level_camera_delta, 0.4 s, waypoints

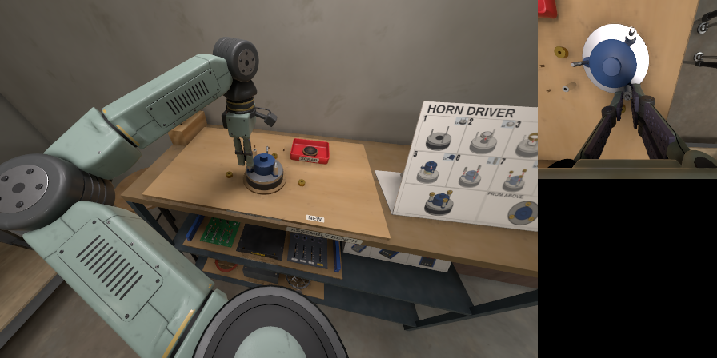R -66 327 418, 0 100 0, -15 0 -99, 13. Base. Camera 437, 0 70 71, 100 0 0

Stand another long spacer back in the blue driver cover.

R500510500500500500495 B500500500
